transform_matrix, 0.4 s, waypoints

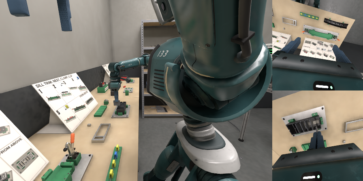R 345 -310 110, 1 0 -100, 1 100 0, 2. L 359 211 456, 0 0 -100, 0 100 0, 110. Base. Camera 193 468 386, 3 -96 -27, -100 -2 -2
right matrix: -1.000 0.007 0.008 0.345 0.007 1.000 0.001 -0.310 -0.008 0.001 -1.000 0.110; gripper: 0.002
left matrix: -1.000 -0.002 0.000 0.359 -0.002 1.000 -0.001 0.211 0.000 -0.001 -1.000 0.456; gripper: 0.110
base: 0.000 0.000 0.000

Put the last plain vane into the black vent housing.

right matrix: -1.000 0.008 -0.004 0.324 0.008 1.000 -0.003 -0.310 0.004 -0.003 -1.000 0.097; gripper: 0.003
